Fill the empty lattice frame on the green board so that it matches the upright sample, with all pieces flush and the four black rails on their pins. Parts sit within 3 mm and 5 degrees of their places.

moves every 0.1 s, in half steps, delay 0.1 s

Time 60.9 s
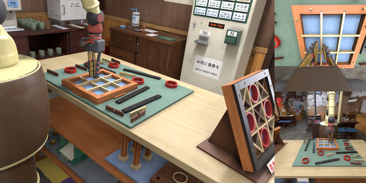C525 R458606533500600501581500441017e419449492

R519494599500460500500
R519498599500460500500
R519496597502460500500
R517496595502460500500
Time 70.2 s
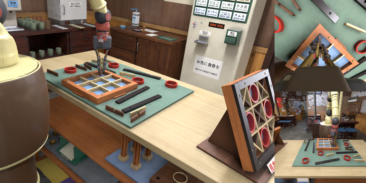C525 R463609550500600500600500508007e423456501

R500496498
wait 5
R502500498
R502502498
R502504498
R500502498502500500500
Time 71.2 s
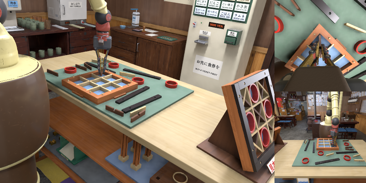C525 R464610550500600500600500508007e423456502

R500504498
R500504498
hold
hold
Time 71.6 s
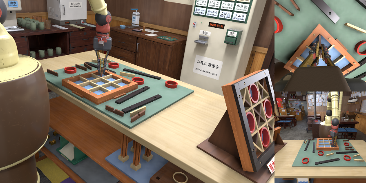C525 R464611550500600501600500508007e424457502

hold
R500504496
R500512496
R500516498
R500514498
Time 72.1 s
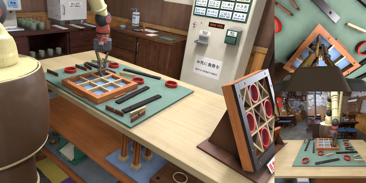C525 R464613550500600501600500508007e425459503

R498508498
R498502498500500500515
R500498498500500500510
hold
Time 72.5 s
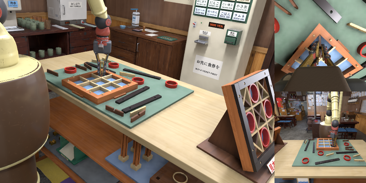C525 R464615550500600501600500508007e425460504

hold
hold
hold
hold
hold
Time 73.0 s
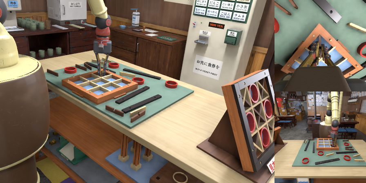C525 R464615550500600501600500508012e425460504

hold
hold
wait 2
R500484496
R500468500
